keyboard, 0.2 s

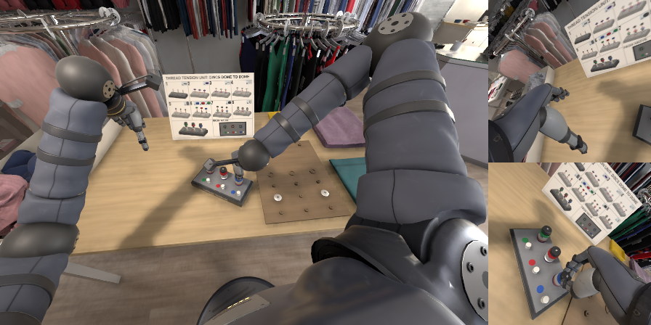R -18 458 358, 0 100 0, -24 0 97, 8, tips 18 35 124, 23 60 126, 8 56 125, -10 41 57, -22 42 52. L -306 307 391, 0 100 0, 47 0 -88, 96, tips 15 12 123, 21 -106 124, 4 -106 125, -13 -107 122, -28 -104 102. Base. Camera 545, 0 74 67, 100 0 0

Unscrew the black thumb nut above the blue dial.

R> x8 thumb 0 1 0 ring -1 1 -1
